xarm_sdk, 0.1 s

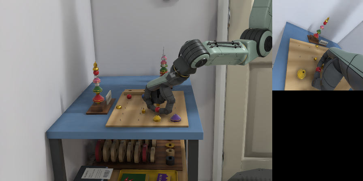R 488 337 773, 7 -3 -100, 86 -50 7, 6, tips 22 37 128, 24 73 130, 8 53 81, -13 49 73. Base. Camera 276 1308 1155, 27 -92 -29, -96 -27 -4
arm.set_servo_cartesian([488.3, 336.7, 772.6, 175.8, -0.2, 59.7])
arm.set_gripper_position(47)
arm.move_thumb(22.2, 37.1, 128.0)
arm.move_index(23.9, 72.7, 130.1)
arm.move_middle(8.2, 52.6, 81.2)
arm.move_ring(-13.4, 48.9, 72.7)
base.move(0.0, 0.0, 0.0)

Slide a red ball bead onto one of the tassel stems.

arm.set_servo_cartesian([488.4, 337.0, 792.2, 175.8, -0.3, 59.7])
arm.set_gripper_position(21)
arm.move_thumb(22.2, 39.1, 127.0)
arm.move_index(24.0, 69.1, 128.5)
arm.move_middle(8.2, 53.1, 78.2)
arm.move_ring(-13.4, 50.0, 70.2)
base.move(0.1, 0.0, 0.0)
